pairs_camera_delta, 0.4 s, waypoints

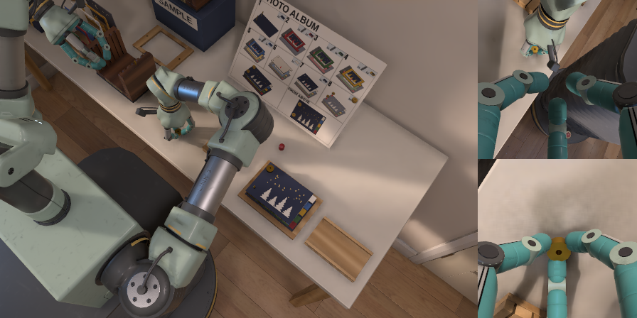R -187 -85 1122, -2 42 91, 45 -81 39, 15, tips 0 -15 146, 15 8 146, -13 7 146. L -344 -246 903, 65 60 47, 27 40 -88, 19, tips 0 18 147, 15 -9 147, -15 -9 147. Base. Camera 1802, 2 -42 -91

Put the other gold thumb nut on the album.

R: position x=+6 y=-8 z=-31 rotation rx=-0.1 ry=-0.2 rz=-0.5 grip=-15 thumb thumb_x=+0 thumb_y=+10 thumb_z=-5 index index_x=-13 index_y=-7 index_z=-7 middle middle_x=+13 middle_y=-7 middle_z=-7 | L: position x=+0 y=+0 z=+0 rotation rx=+0.1 ry=-0.1 rz=+0.0 grip=+1 thumb thumb_x=+0 thumb_y=+0 thumb_z=+0 index index_x=+0 index_y=+0 index_z=+0 middle middle_x=+0 middle_y=+0 middle_z=+0 | base forward=+0 left=+0 turn_left=+0.0
